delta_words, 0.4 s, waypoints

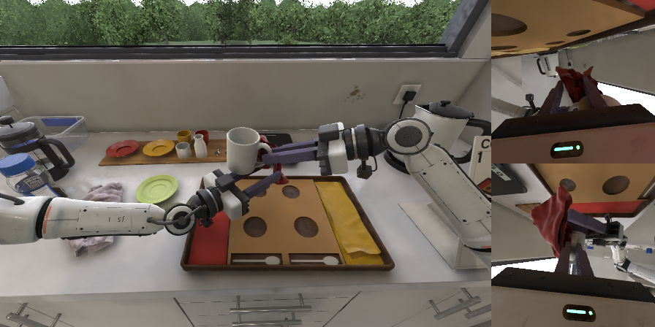R 57 281 375, -87 40 30, -33 0 -94, 14. L 63 349 400, 79 2 61, -61 0 79, 50. Base. Head -3 39. Camera 468, 0 63 78, 100 0 0

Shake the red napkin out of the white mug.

R up 1 tipaway 0 close 14 L right 1 close 6 B500500500
